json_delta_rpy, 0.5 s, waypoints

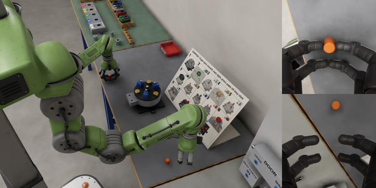R 425 -398 100, 0 0 -100, 76 65 0, 29, tips 18 -23 130, 18 23 131, -18 23 131, -18 -22 130. L 531 290 7, 0 0 -100, 89 -45 0, 15, tips 19 16 131, 18 -15 130, -18 -7 131, -18 6 131. Base. Camera -75 -721 1012, 46 55 -70, 76 -65 -1

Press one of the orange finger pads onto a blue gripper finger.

{"right": {"position": {"x": -0.4, "y": -0.6, "z": -0.9}, "thumb": {"thumb_x": 0.0, "thumb_y": -0.4, "thumb_z": 0.3}, "index": {"index_x": 0.0, "index_y": 0.4, "index_z": 0.4}, "middle": {"middle_x": 0.0, "middle_y": 0.3, "middle_z": -0.8}, "ring": {"ring_x": 0.0, "ring_y": 0.3, "ring_z": 0.3}}, "left": {"position": {"x": 4.4, "y": -10.3, "z": 30.0}, "rotation": {"roll": -0.1, "pitch": 0.0, "yaw": 0.9}, "grip": 0.00, "thumb": {"thumb_x": 0.0, "thumb_y": -6.2, "thumb_z": -3.0}, "index": {"index_x": 0.0, "index_y": 8.7, "index_z": -4.9}, "middle": {"middle_x": 0.0, "middle_y": 9.4, "middle_z": -5.5}, "ring": {"ring_x": 0.0, "ring_y": -9.7, "ring_z": -6.0}}, "base": {"forward": 0.1, "left": 0.0, "turn_left": 0.0}}
